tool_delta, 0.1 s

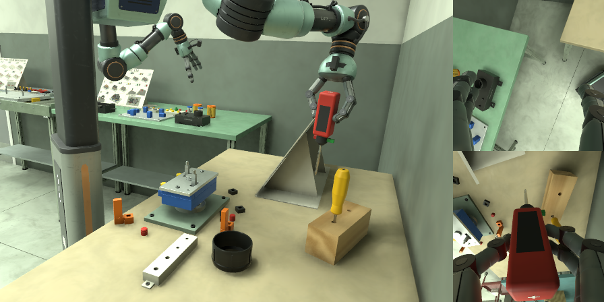R 253 128 801, -20 95 -25, 83 3 -55, 36, tips 0 -26 144, 12 27 146, -12 27 146. L -140 81 1527, 38 88 27, -10 33 -94, 126, tips 0 76 145, 12 -74 147, -12 -74 147. Base. Camera 418, 1 28 96, 100 -5 0

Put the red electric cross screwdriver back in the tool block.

R497499499500500500485t500529487i500477492m500477493 L498501497500500500500t500500500 B517494521
